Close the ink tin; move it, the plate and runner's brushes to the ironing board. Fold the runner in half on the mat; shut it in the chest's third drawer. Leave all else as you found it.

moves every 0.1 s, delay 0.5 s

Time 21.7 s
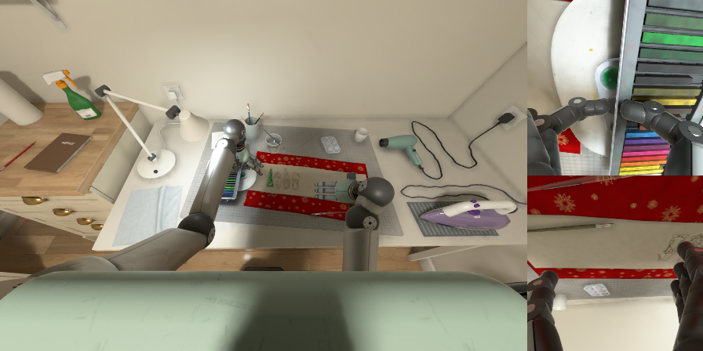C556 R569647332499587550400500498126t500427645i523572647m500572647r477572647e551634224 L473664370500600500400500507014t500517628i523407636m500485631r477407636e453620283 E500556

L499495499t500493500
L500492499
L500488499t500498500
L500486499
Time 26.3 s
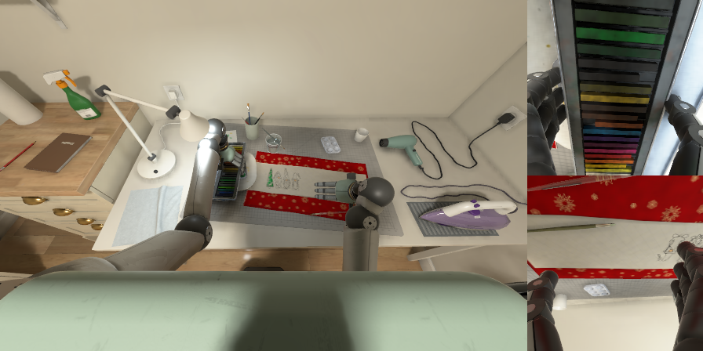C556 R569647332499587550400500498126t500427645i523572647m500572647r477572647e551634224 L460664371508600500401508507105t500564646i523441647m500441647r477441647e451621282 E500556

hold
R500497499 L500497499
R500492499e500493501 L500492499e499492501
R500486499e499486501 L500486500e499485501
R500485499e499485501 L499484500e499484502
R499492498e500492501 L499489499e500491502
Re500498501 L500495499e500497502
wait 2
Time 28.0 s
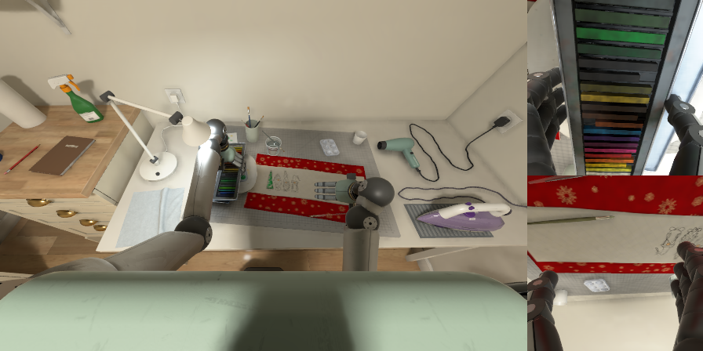C556 R569647331499587550400500498126t500427645i523572647m500572647r477572647e551634223 L460664369507600500400507503105t500564646i523441647m500441647r477441647e451621281 E500556

L508500472500482501500
L506499471500482500500
L505499471500482500500
R500499499 L505500470500482500500
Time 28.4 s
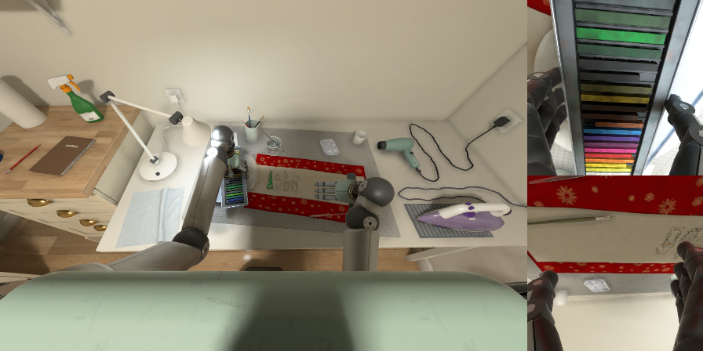C556 R569647332499587550400500498126t500427645i523572647m500572647r477572647e551634224 L465664361500600500402500480105t500564646i523441647m500441647r477441647e449625274 E500556

L505501470500483500500
L505500471499483500500
L505500470499482500500
L505500470500482500500e486504483
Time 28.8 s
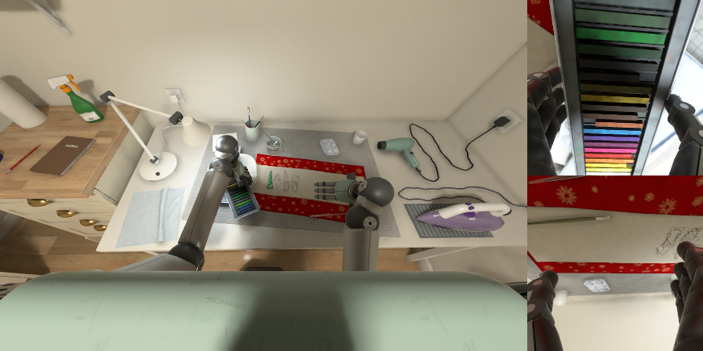C556 R569647332499587550400500498126t500427645i523572647m500572647r477572647e551634224 L468665349498600500411498455105t500564646i523441647m500441647r477441647e446630266 E500556

L505500470500483500500
L505500470500483500500
L505500470500482500500
L505500471500483500500
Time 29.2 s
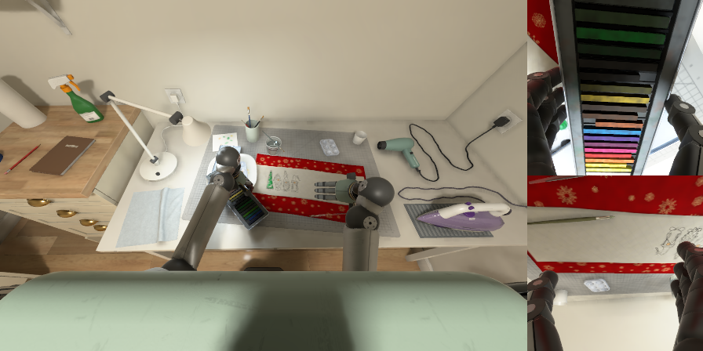C556 R569647332499587550400500498126t500427645i523572647m500572647r477572647e551634224 L471666336499600499426498433105t500564646i523441647m500441647r477441647e442633256 E500556

L505500471500483500500
L505500471500483500500
L505500471499482500500
L505500471499482500500
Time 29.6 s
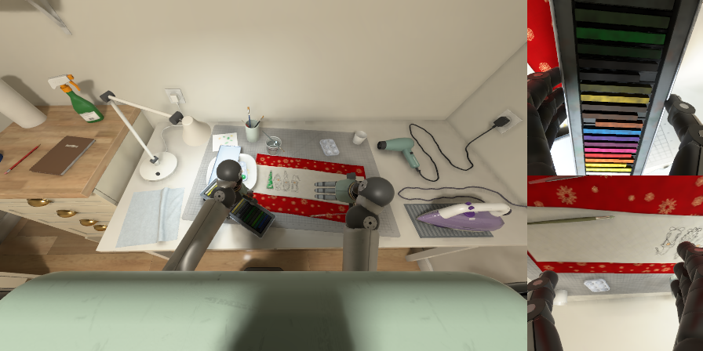C556 R569647332499587550400500498126t500427645i523572647m500572647r477572647e551634224 L473666323499600499447499415105t500564646i523441647m500441647r477441647e436634248 E500556

L505500471500483500500
L505501471500483500500
L505503474500483500500
L503508484500490500500
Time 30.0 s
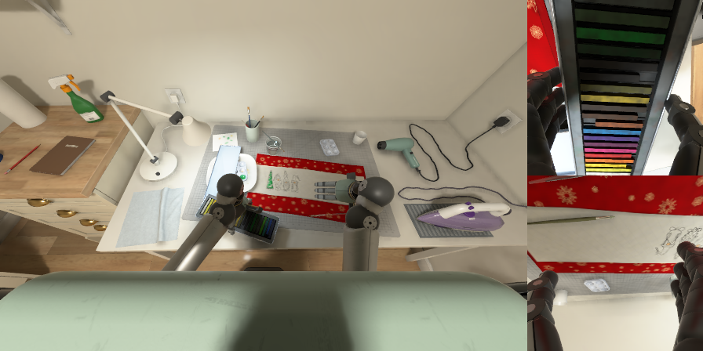C556 R569647332499587550400500498126t500427645i523572647m500572647r477572647e551634224 L475667311499600499471499404105t500564646i523441647m500441647r477441647e430635241 E500556

L501513492
L500514497
L500511499
L500507499
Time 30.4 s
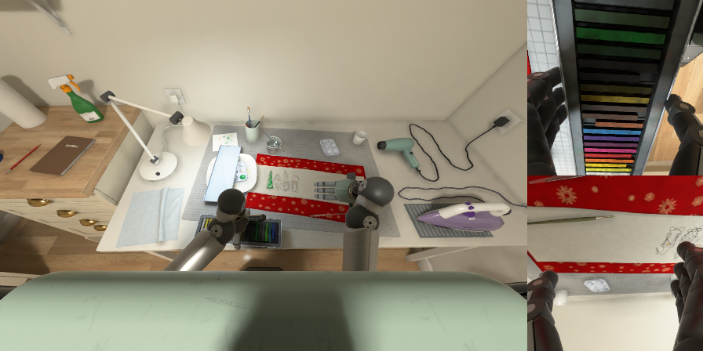C556 R569647332499587550400500498126t500427645i523572647m500572647r477572647e551634224 L478668299500600498497498400105t500564646i523441647m500441647r477441647e423634235 E500556

L500504499
L500501499
hold
hold
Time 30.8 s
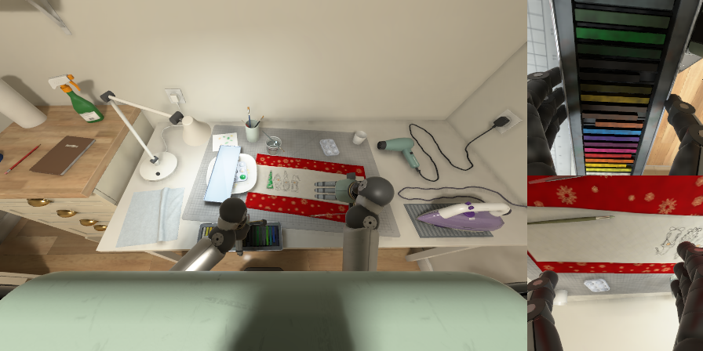C556 R569647332499587550400500498126t500427645i523572647m500572647r477572647e551634224 L478674296500600498503498400105t500564646i523441647m500441647r477441647e421633231 E500556

L500500499t500491501i500505500m500505500r500505500
Lt500501500i500500501m500500501r500500501
Li500499500m500499500r500499500
hold
L500499500t500500501i500499500m500499500r500499500
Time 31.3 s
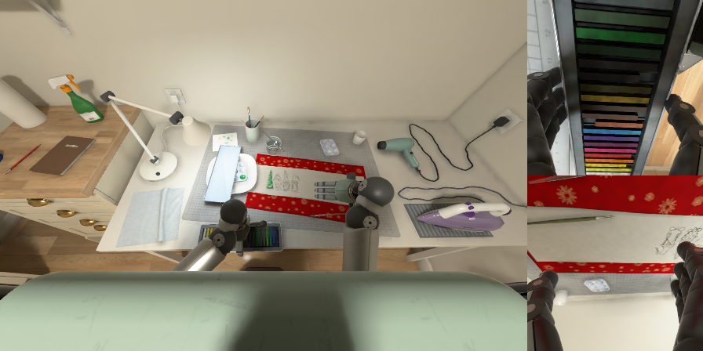C556 R569647332499587550400500498126t500427645i523572647m500572647r477572647e551634224 L478676296500600498503498400105t500564646i523441647m500441647r477441647e422633230 E500556

Lt500501500m500498500r500498500
Lt500504500i500495500m500495500r500495500
Lt500507499i500491500m500491500r500491500
Lt500507499i500492500m500491500r500491500
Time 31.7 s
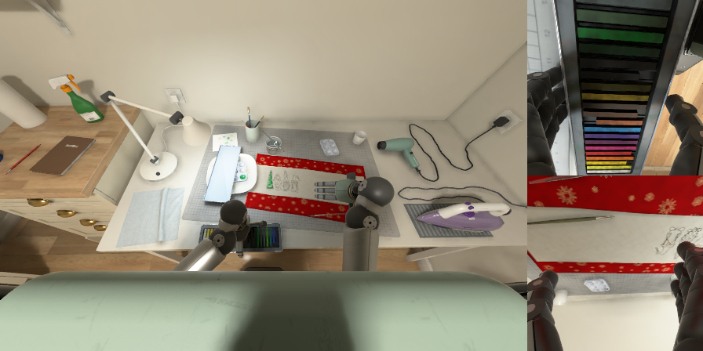C556 R569647332499587550400500498126t500427645i523572647m500572647r477572647e551634224 L478676296500600498503498400108t500566645i523440647m500440647r477440647e422633230 E500556

Li500494500
Lt500501500
Lm500499500r500499500
hold
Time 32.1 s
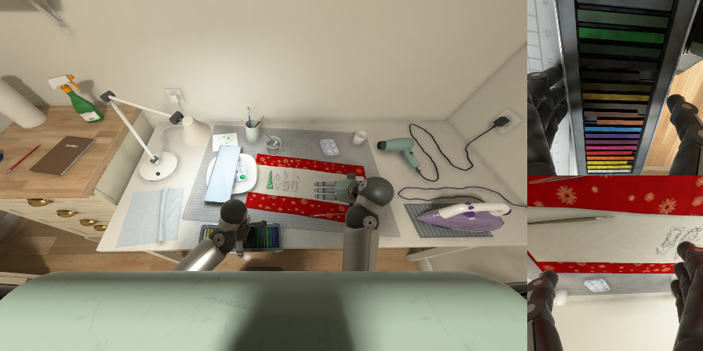C556 R569647332499587550400500498126t500427645i523572647m500572647r477572647e551634224 L478676296500600498503498400115t500569646i523436647m500436647r477436647e422633230 E500556

Lm500500499
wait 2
L500496499
L500491499
L499485500
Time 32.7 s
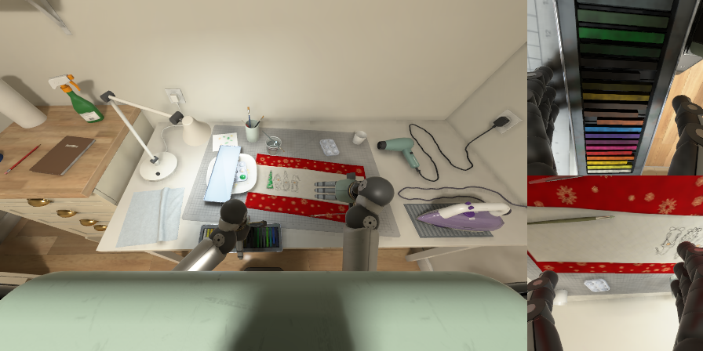C556 R569647332499587550400500498126t500427645i523572647m500572647r477572647e551634224 L478676296500600498503498400126t500574645i523428647m500428647r477428647e422633230 E500556

L498480502
L496481505501505501500
L494487508503512502500
L493493509503516503500e492498511
L492496511504517504500e492497510
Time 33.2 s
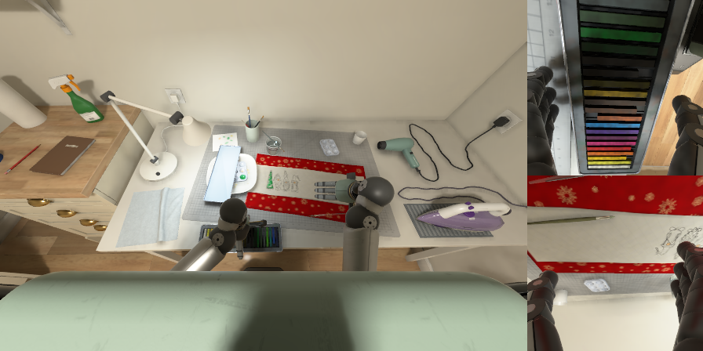C556 R569647332499587550400500498126t500427645i523572647m500572647r477572647e551634224 L478673296500600498503498400126t500574645i523428647m500428646r477428647e422633231 E500556

L492497512504517504500e494498506
L491496512504517503500e495499504
L491496512504517503500e495499503
L491497513504517503500e495498503
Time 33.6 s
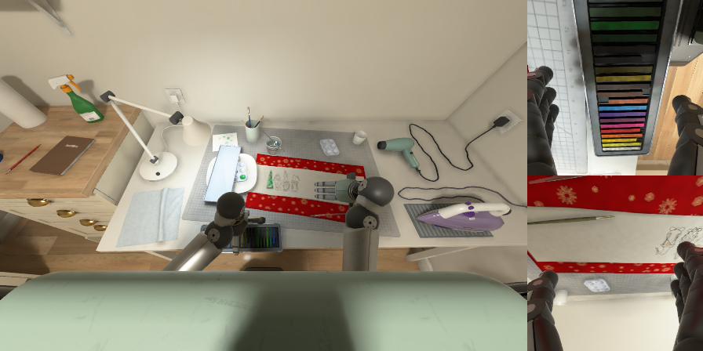C556 R569647332499587550400500498126t500427645i523572647m500572647r477572647e551634224 L476666299498600501491501400126t500574645i523428647m500428646r477428647e420633234 E500556

L491497513504517503500e495498502
L491497512504517503500e495498500
L491497511504517504500e495498499
L490496512504517504500e495498499
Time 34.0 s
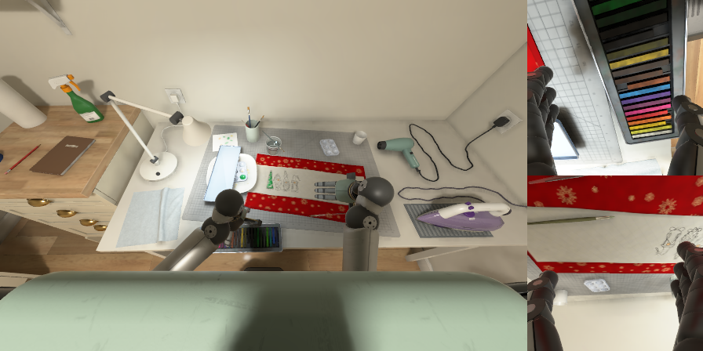C556 R569647332499587550400500498126t500427645i523572647m500572647r477572647e551634224 L472665304494599508466505406126t500574645i523428647m500428646r477428647e417632237 E500556

L490496512504517503500
L491497512504517503500
L491497512504517503500
L491497513504517503500
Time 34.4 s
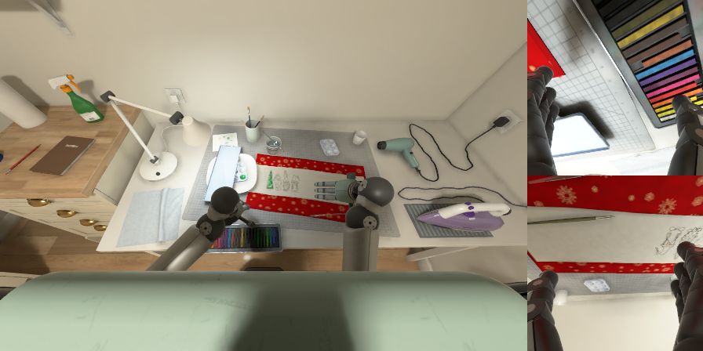C556 R569647332499587550400500498126t500427645i523572647m500572647r477572647e551634224 L468664310492598515442508419126t500574645i523428647m500428646r477428647e415631238 E500556

L491497512504517503500
L491497511505517504500
L491497511505517504500
L490496513504517503500
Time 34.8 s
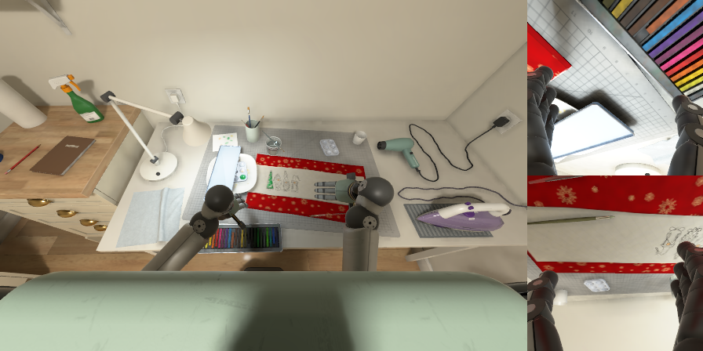C556 R569647332499587550400500498126t500427645i523572647m500572647r477572647e551634224 L464663316492597523423509437126t500574645i523428647m500428646r477428647e413631236 E500556

L490497513504517503500
L491497512504517504500
L491497512504517504500
L491496512504517503500
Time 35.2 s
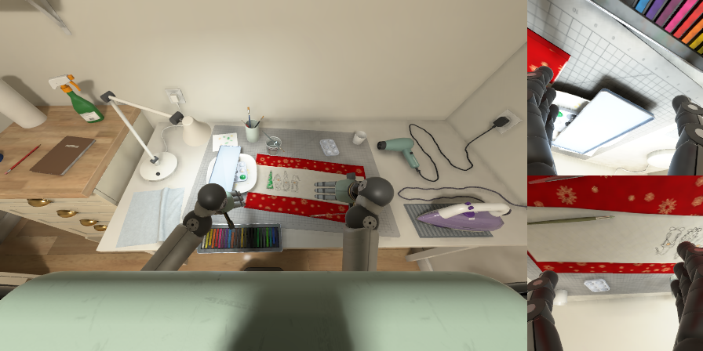C556 R569647332499587550400500498126t500427645i523572647m500572647r477572647e551634224 L460662322494595531409507460126t500574645i523428647m500428646r477428647e414631233 E500556

L491497511504515503500
L493498508503511503500
L495499504502507502500
L498499501
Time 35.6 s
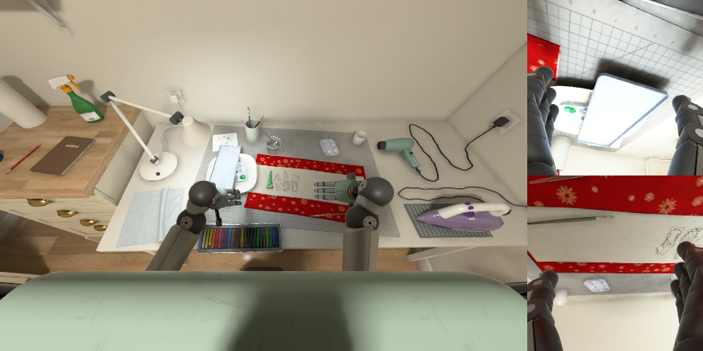C556 R569647332499587550400500498126t500427645i523572647m500572647r477572647e551634224 L456661328498593537401504485126t500574645i523428647m500428646r477428647e420633228 E500556

L500499500501501500500
hold
L500499499
hold
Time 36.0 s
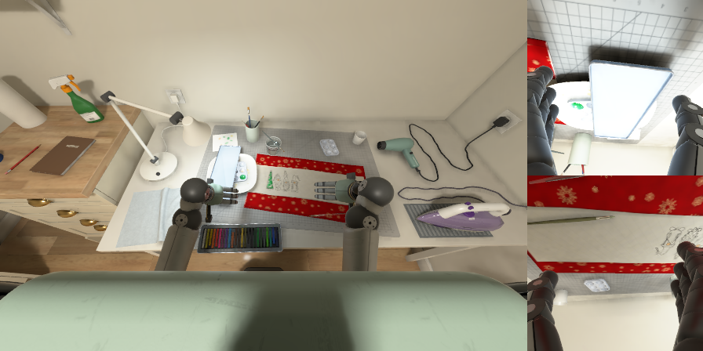C556 R569647332499587550400500498126t500427645i523572647m500572647r477572647e551634224 L453660332503591541400501505126t500574645i523428647m500428646r477428647e433634224 E500556

L499500502
L499503508499500500500
L498505515497500500500
L497508521496500501500
L497509525496500501500
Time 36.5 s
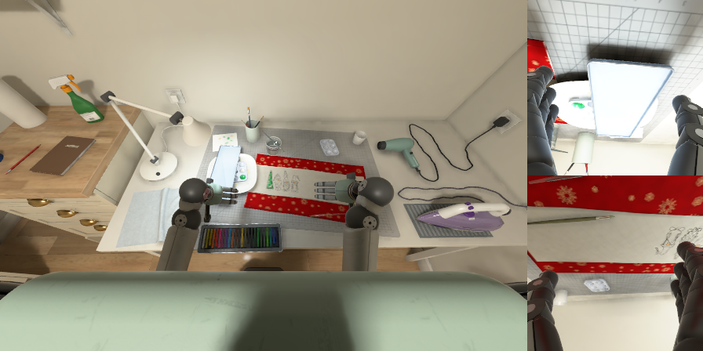C556 R569647332499587550400500498126t500427645i523572647m500572647r477572647e551634224 L453660333503591542400501507126t500574645i523428647m500428646r477428647e435634223 E500556

L496510526495500500500
L497509525495500500500
L497509525496501500500
L497509521493501501500
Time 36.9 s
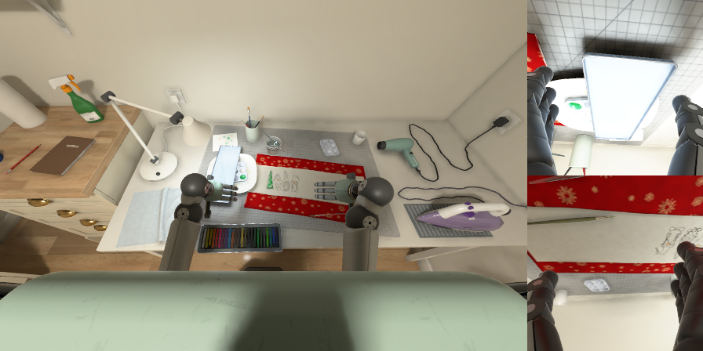C556 R569647332499587550400500498126t500427645i523572647m500572647r477572647e551634224 L452662338503592540400501506126t500574645i523428647m500428646r477428647e438635228 E500556

L499506514488500501500
L500504509485500501500
L501504507484500501500
L501504505485500502500
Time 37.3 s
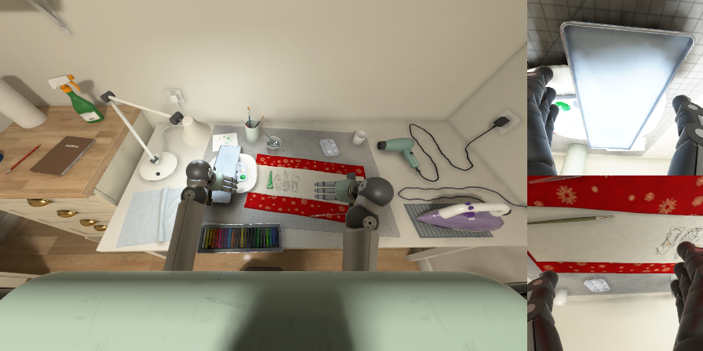C556 R569647332499587550400500498126t500427645i523572647m500572647r477572647e551634224 L450666349503594533400500507126t500574645i523428647m500428646r477428647e441635241 E500556

L501503504488500501500
L500503502493500500500
L500503500
hold
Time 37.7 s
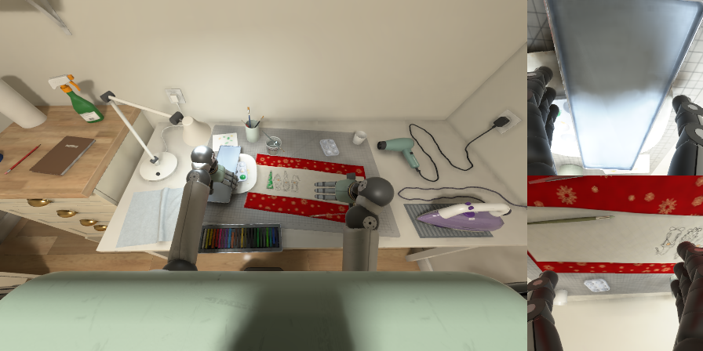C556 R569647332499587550400500498126t500427645i523572647m500572647r477572647e551634224 L450670354502599515400501508126t500574645i523428647m500428646r477428647e443633256 E500556

hold
L500501499
hold
hold
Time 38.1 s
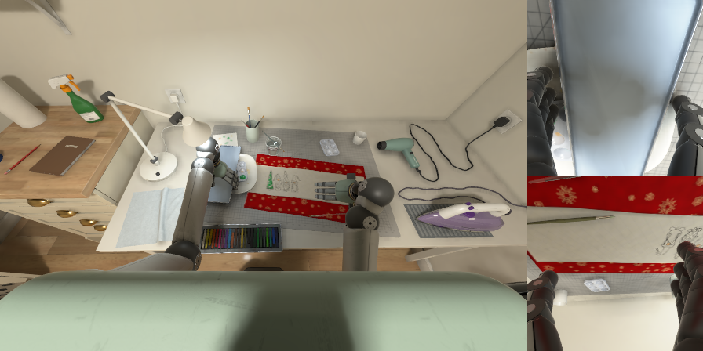C556 R569647332499587550400500498126t500427645i523572647m500572647r477572647e551634224 L450671356501600500400501507126t500574645i523428647m500428646r477428647e444629267 E500556

Lt500496500i500503499m500504500r500503499
Lt500492500i500506499m500508500r500506499
Lt500489500i500509499m500510500r500509499
Lt500487501i500509500m500506500r500510500
Lt500491501m500501500r500506500
Lt500499502i500502501m500502501r500502501
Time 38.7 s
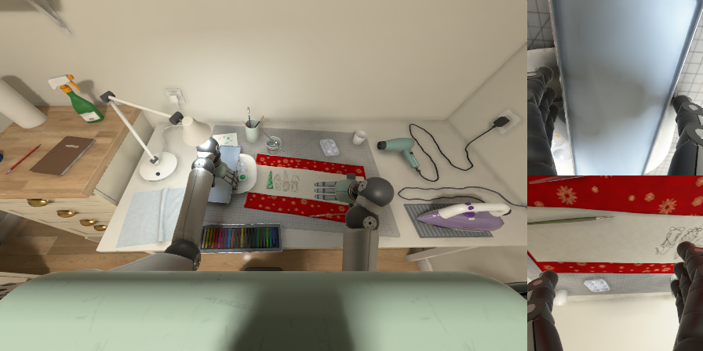C556 R569647332499587550400500498126t500427645i523572647m500572647r477572647e551634224 L450672356500600500400500508126t500574645i523428647m500428646r477428647e444629267 E500556

Lt500493503i500504501m500505501r500504501
Lt500487504i500507502m500508502r500507502
Lt500484504
Lt500483503i500508501m500509501r500508501
hold
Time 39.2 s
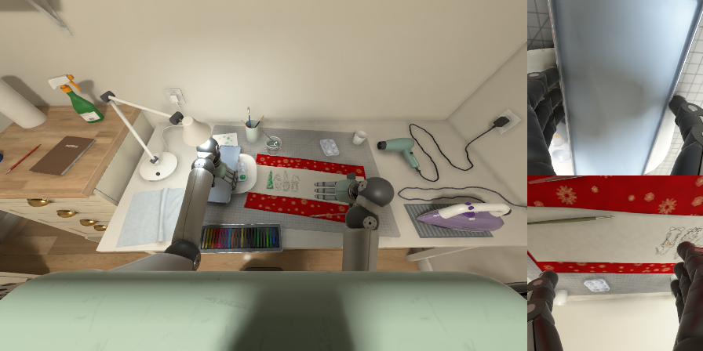C556 R569647332499587550400500498126t500427645i523572647m500572647r477572647e551634224 L450672356500600500400500508114t500568644i523437646m500437646r477437646e444629267 E500556

Lt500484503
Li500508501m500508501
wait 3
L499498499
L499495497
L499492489505500499500
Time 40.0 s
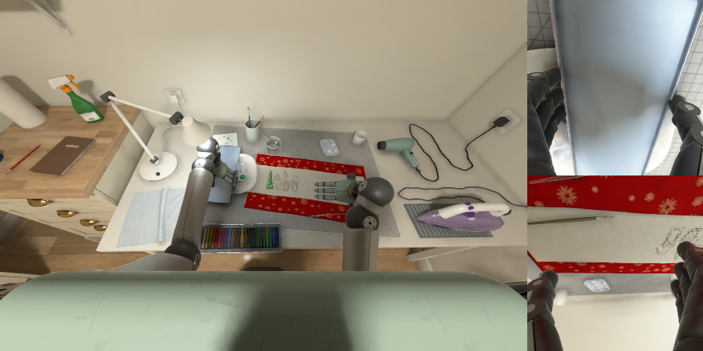C556 R569647332499587550400500498126t500427645i523572647m500572647r477572647e551634224 L450672356500600500400500508112t500569645i523439647m500439647r477438646e444629267 E500556

L499489482509500499500
Re496500501 L498491485
Re490499502 L499495495502499500500
Re488499503 L500499500
R497501502 L501497495505500500500
R493502501502500500500 L502490484511500499500
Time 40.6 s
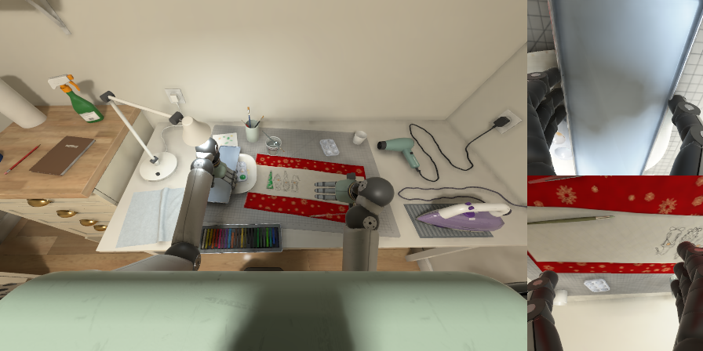C556 R569647332499587550400500498126t500427645i523572647m500572647r477572647e551634223 L450670354500600503400500508112t500569645i523439647m500439647r477438646e444630263 E500556

R482504503504500500500 L507485480516499499500
R469507507507500500500 L512483487518498500500
R461511511508500500500 L515484494517498500500
R458512512508500500500e586495506 L516485498517498499500
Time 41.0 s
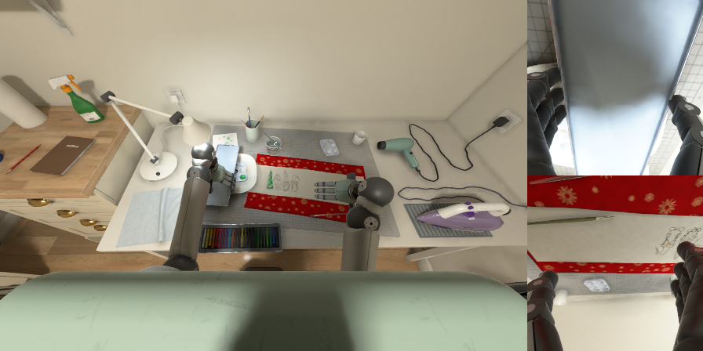C556 R569647332499587550400500498126t500427645i523572647m500572647r477572647e548634224 L449668351501600508400500507112t500569645i523439647m500439647r477438646e443632259 E500556

R459511512508500500500 L517486498516498499500
R460511510508500501500 L518486497516498499500
R463510508507499501500e536489547 L517487497516498499500
R469505507506499501500e508496535 L514489496514499498500
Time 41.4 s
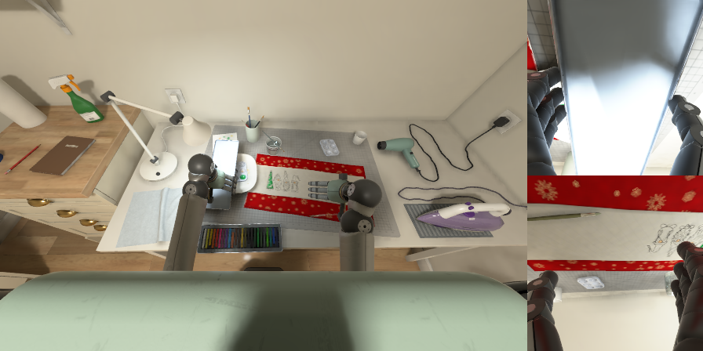C556 R561649334499584555400500499126t500427645i523572647m500572647r477572647e554634220 L453663346501596529400499505112t500568645i523439647m500439647r477438646e440635244 E500556

R476500507505499501500e496500522 L514490497512500497500
R480497508504499502500e490503512 L514491496510501497500
R487495508503497504500e489505491 L511493496505503496500
R493494506501494505500e486507471 L508495497501505494500
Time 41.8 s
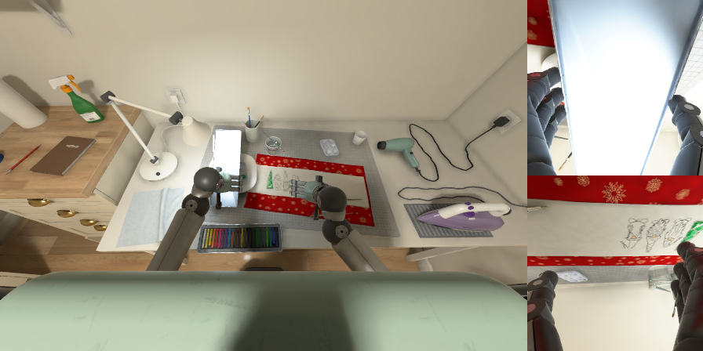C556 R544654340500577564400500499126t500427645i523572647m500572647r477572647e592629232 L460656345500586551400499501112t500568645i523439646m500439647r477438646e420633238 E500556

R497493503500493506500e475510462 L507496496500506493500
R499494501499494507500e462512463 L503496496500506494500
R499494503499494507500e449512471 L503496498500506494500e555520462
R501495505499493507500e440510482 L502498499500505493500e556514473
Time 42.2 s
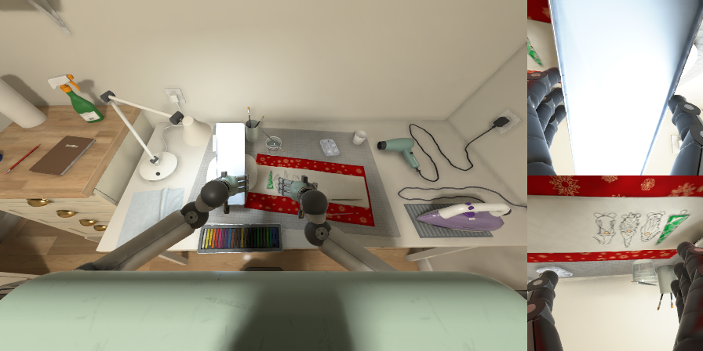C556 R533655343498572570400499498126t500427645i523572647m500572647r477572647e594628244 L466652344501575566400502500112t500568645i523439646m500439647r477438646e394619253 E500556

R500495506499493507500e437508497 L503498499500505493500e555510484
R499495504499493507500e444505512 L505499496500506492500e550507496
R499492504499492507500e458502528 L506498495499507492500e537504507
R499492505498492508500e479500537 L507497496499507492500e518502515
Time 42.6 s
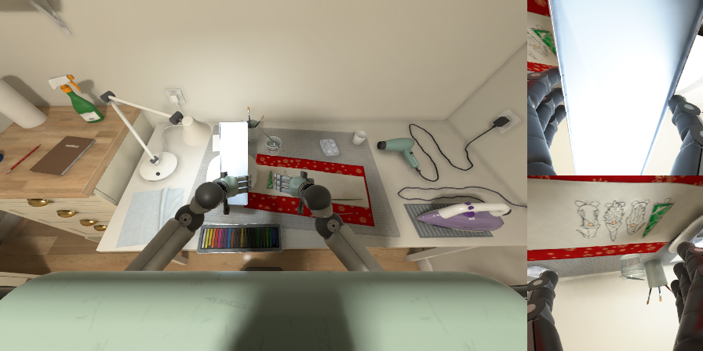C556 R530653346486571569401490490126t500427645i523572647m500572647r477572647e583632232 L469650343514574566401511509112t500568645i523439646m500439647r477438646e410630234 E500556

R498491506498491509500e502499542 L508497497499508492500e499501518
R497489507498489510500e525498543 L510497497499510490500e482500519
R497486508498488512500e543496540 L512496496499512487500e471498518
R497486508498487513500e552492534 L512495496499512486500e466496516
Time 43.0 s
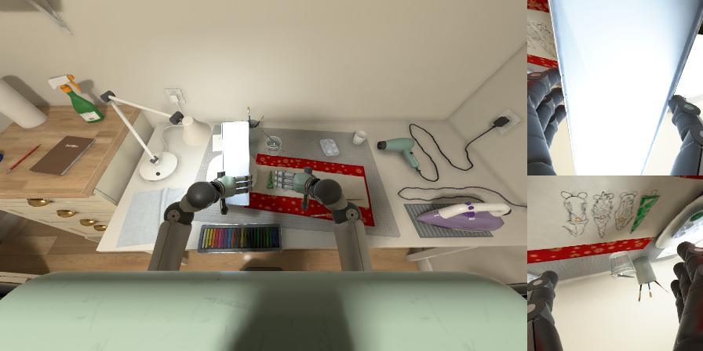C556 R530650349472570566404479481126t500427645i523572647m500572647r477572647e559635229 L471649343527572564404522517112t500568645i523439646m500439647r477439646e434635226 E500556

R495488506498487513500e548490528 L512496496499512486500e467495514
R494489504498487513500e539489522 L512496497499512486500e470494514
R493491502498488514500e530489518 L511496498499512486500e474493514
R493492501498488514500e524490516 L510496498499512485500e477493514
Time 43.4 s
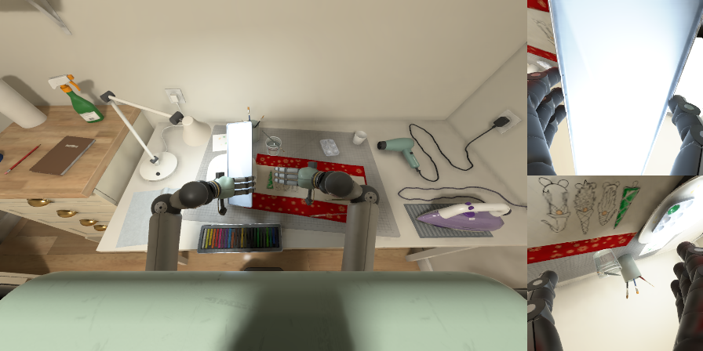C556 R528647351454566560411466470126t500426645i523572647m500572647r477572647e557635244 L475649341544567559410535528112t500569645i523439646m500439647r477439646e435635232 E500556

R492493501499488514500e520490516 L510497498499511485500e479493515
R491494500499489514500e518490516 L511498498499511486500e482493516
R490495499499489514500e515490516 L511497498499511486500e485493518
R490495499499489514500e512489518 L511497498499510486500e487492520
